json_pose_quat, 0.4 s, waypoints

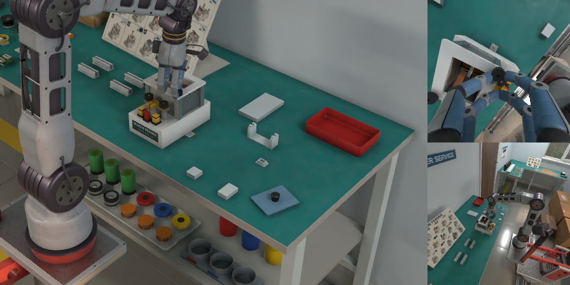R 708 -8 153, -4 7 -100, -87 -50 0, 17, tips 17 -16 147, 18 16 146, -18 5 142, -18 -5 142. Base. Camera -389 -1053 1100, 62 51 -59, 64 -76 2
{"arm": {"position": [0.708, -0.008, 0.153], "rotation": [0.018, -0.865, 0.501, 0.034], "gripper": 0.017, "thumb": [0.017, -0.016, 0.147], "index": [0.018, 0.016, 0.146], "middle": [-0.018, 0.005, 0.142], "ring": [-0.018, -0.005, 0.142]}, "base": [0.000, 0.000, 0.000]}

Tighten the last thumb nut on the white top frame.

{"arm": {"position": [0.712, -0.009, 0.153], "rotation": [0.016, -0.827, 0.561, 0.031], "gripper": 0.002, "thumb": [0.019, 0.016, 0.129], "index": [0.015, -0.025, 0.119], "middle": [-0.018, -0.024, 0.122], "ring": [-0.018, 0.024, 0.122]}}
